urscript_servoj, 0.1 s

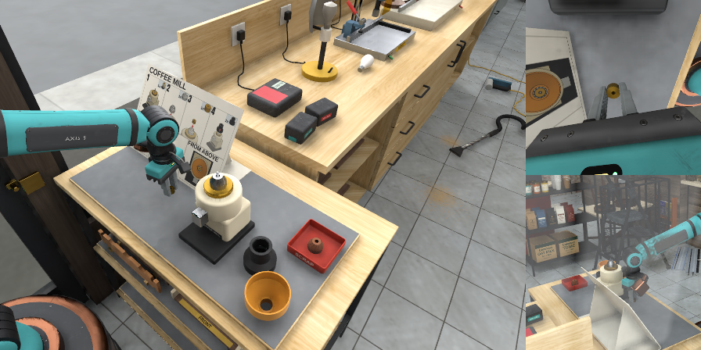R joints 26 -1 109 0 71 -117, 577 -249 76, 0 0 -100, -100 -2 0, 22. Camera 60 -781 807, 66 30 -69, 45 -89 4
servoj([0.4497, -0.0132, 1.9107, -0.0009, 1.2435, -2.0404])
rq_move(205)

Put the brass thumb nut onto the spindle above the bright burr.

servoj([0.4786, -0.0201, 1.8075, -0.0008, 1.3545, -2.1671])
rq_move(229)
